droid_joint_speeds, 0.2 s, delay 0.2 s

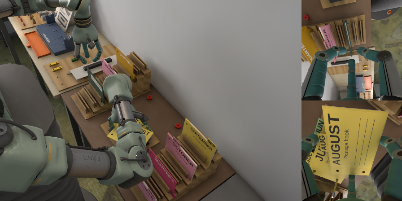R joints 45 13 -69 97 93 -137 -56, 431 -47 68, 6 -13 -99, -100 3 -6, 132, tips 0 -82 143, 63 36 146, -59 34 147. L joints 65 47 -62 120 131 -136 137, 427 228 255, 0 0 -100, -94 -33 0, 28, tips 0 23 146, 19 -11 146, -19 -11 147. Torso joints 481. Base. Camera 137 -542 870, 43 53 -73, 81 -58 5

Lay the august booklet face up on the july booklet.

[0.08, 0.00, 0.01, 0.02, 0.20, -0.13, 0.25, 0.17, 0.000, 0.000, 0.000, 0.000, 0.000, 0.000, 0.000, 0.000, 0.000, -0.01, 0.00, 0.00, 0.00, -0.01, 0.00, 0.00, 0.80, 0.000, 0.000, 0.000, 0.000, 0.000, 0.000, 0.000, 0.000, 0.000, 0.003, 0.000, 0.000, 0.00]
